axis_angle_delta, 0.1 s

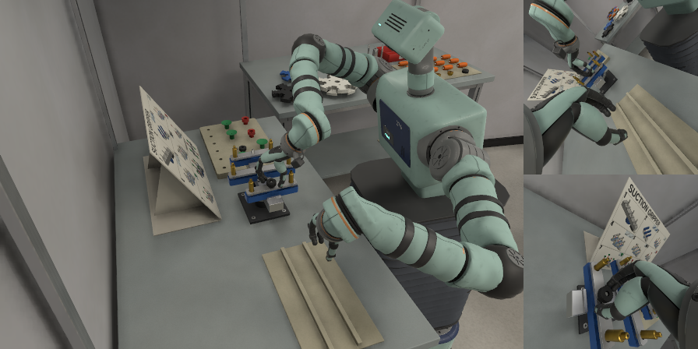R 498 91 125, 0 0 -100, 80 -60 0, 35, tips 12 15 104, 15 64 105, 3 63 105. L 442 357 139, 1 0 -100, -13 99 0, 36, tips 13 -15 104, 18 -64 105, 3 -63 105. Base. Camera 656 911 750, -13 -80 -58, -98 18 -3

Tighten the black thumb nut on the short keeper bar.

right position: 0.0 0.0 0.0; gripper: 3.3; thumb: 0.1 0.1 0.0; index: 0.2 -0.2 0.0; middle: 0.0 -0.1 0.0
left position: 0.0 0.0 0.0; rotation: 0.99 -0.15 0.01 0.1; gripper: 3.6; thumb: 0.0 0.0 0.0
